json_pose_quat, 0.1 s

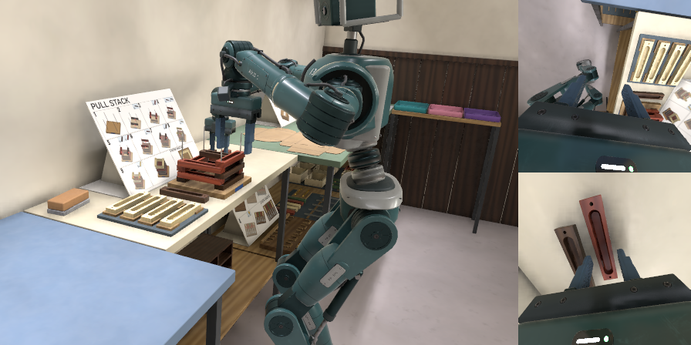R 461 -311 36, 0 0 -100, -98 19 0, 45. L 290 330 225, 0 0 -100, 93 -37 0, 66. Base. Camera 108 1356 493, 11 -95 -30, -99 -13 6
{"right": {"position": [0.461, -0.311, 0.036], "rotation": [0.000, 0.637, -0.771, 0.001], "gripper": 0.045}, "left": {"position": [0.290, 0.330, 0.225], "rotation": [0.000, 0.827, 0.562, 0.000], "gripper": 0.066}, "base": [0.000, 0.000, 0.000]}

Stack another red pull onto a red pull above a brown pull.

{"right": {"position": [0.461, -0.310, 0.025], "rotation": [-0.001, 0.638, -0.770, 0.002]}, "left": {"position": [0.290, 0.330, 0.224]}}
